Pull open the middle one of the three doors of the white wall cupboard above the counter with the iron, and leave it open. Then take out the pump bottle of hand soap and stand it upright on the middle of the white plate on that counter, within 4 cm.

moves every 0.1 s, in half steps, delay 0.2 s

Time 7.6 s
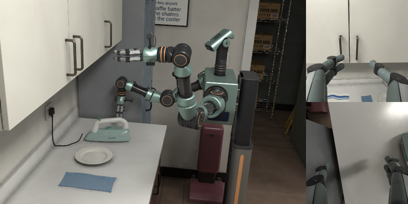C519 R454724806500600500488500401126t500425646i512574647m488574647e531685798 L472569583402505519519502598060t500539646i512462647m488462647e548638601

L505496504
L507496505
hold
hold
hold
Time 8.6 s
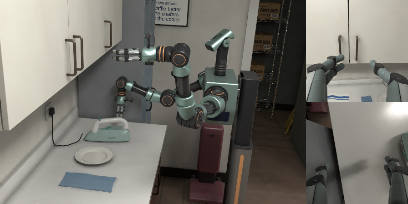C519 R454723806500600500488500401126t500425646i512574647m488574647e531685798 L469568584402506519519502598060t500539646i512462647m488462647e543636604

L422488519501504498500t500499500i500501500m500501500
L429490518501502498500
L435492516t500496500i500504500m500504500
L444496515502496501500t500492499i500506499m500506499
L447500517501494503500t500497500i500503500m500503500
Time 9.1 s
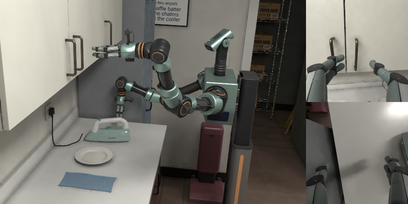C519 R454724807500600500488500401126t500425646i512574647m488574647e531685798 L449567588403508523523500597059t500538646i512463647m488463647e532624616

L450502516501492503500t500495500i500505500m500505500
L454502515499492502500t500492500i500509500m500509500
L468500513499494502500t500488500i500512500m500512500
L483498508501496503500t500488500i500512500m500512500
L494498504t500497500i500501500m500501500
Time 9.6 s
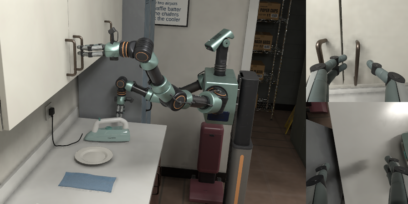C519 R454724806500600500488500401126t500425646i512574647m488574647e531685798 L435567591402506519519500598039t500528645i512472647m488472647e527623621

Lt500490497i500508498m500508498
L503496503t500497500i500504500m500504500
Lt500497500
Lt500498502i500503501m500503501
Li500504500m500504500
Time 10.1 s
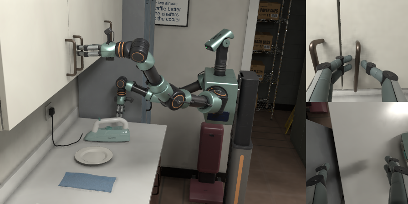C519 R454723806500600500488500401126t500425646i512574647m488574647e531685797 L433567591402505517517500598017t500517644i512482646m488482646e527623621

Lt500496500i500505500m500505500
Lt500494500i500505500m500505500
Lt500494500i500505500m500505500
Lt500495500i500505500m500505500
Lt500495500i500505500m500505500
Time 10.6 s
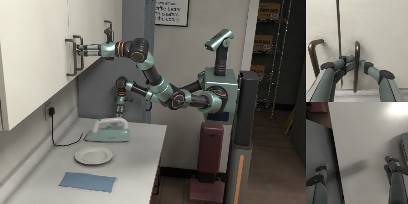C519 R454724806500600500488500401126t500425646i512574647m488574647e531685798 L433567591402505517517500598007t500511646i512488647m488488647e527623621

Li500505500m500505500
Lt500496498i500503499m500503499
Lt500488493i500508496m500508496
Lt500478486i500515491m500516491
Lt500473482i500520488m500520488
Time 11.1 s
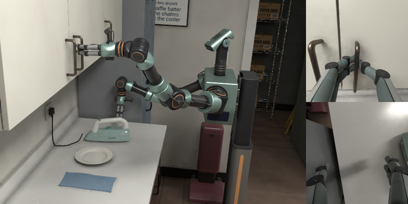C519 R454724807500600500488500401126t500425646i512574647m488574647e531685798 L433567592402505517517500598000t500506645i512494646m488494646e527623621

Li500517490
Li500517490
L513498495i500517491
L522498494498498499500
L538496492499496497500
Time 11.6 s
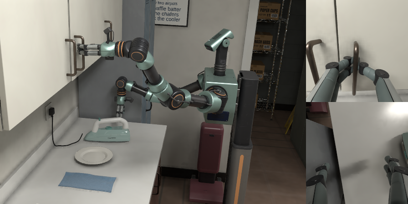C519 R454724807500600500488500401126t500425646i512574647m488574647e531685798 L432567592402505518518500598000t500501642i512498644m488498644e527623621

L555496493499496497500
L573496497499496497500
L588496498499496497500
L597496502500496496500
L601496508500498496500
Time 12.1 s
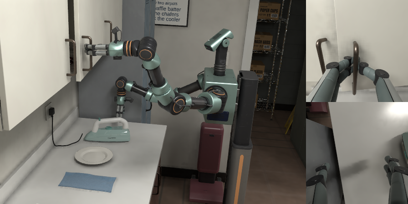C519 R454724807500600500488500401126t500425646i512574647m488574647e531686797 L444567592401508514514501599000t500501642i512499644m488498644e530631616

L603498514500500496500
L601498517500502496500
L598498520501502494500
L596498524501502494500
L590500528499504493500
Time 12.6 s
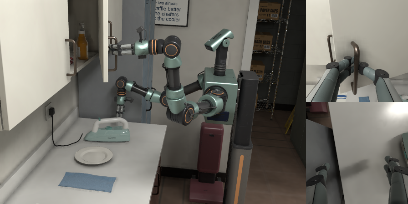C519 R454724807500600500488500401126t500425646i512574647m488574647e531685798 L468567597402512513513501599000t500501642i512499644m488498644e540637606

L583498529499504493500
L571498526500504496500
L558498523500504496500
L543498516m500517491
L530498511
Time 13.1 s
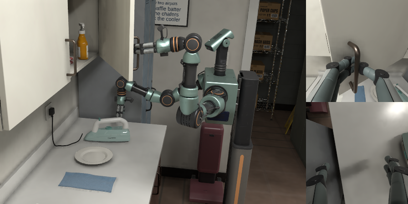C519 R454724807500600500488500401126t500425646i512574647m488574647e531685797 L487567605402517515515501599000t500501642i512499644m488498644e548637601

hold
L512498498
hold
Lm500517490
Lt500478485m500516491
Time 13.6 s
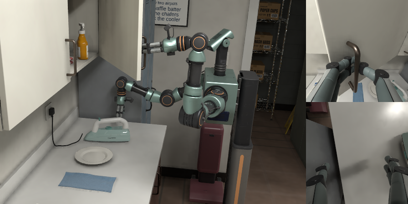C519 R454724807500600500488500401126t500425646i512574647m488574647e531685797 L491567608403518516516501599000t500501642i512499644m488499644e549636600

Lt500488491i500508495m500507495
L511498496t500508500i500490501m500490501
L518496494501502498500t500522502i500481502m500481502
L525496493t500523503i500479503m500479503
L536494492t500520502i500482502m500484502
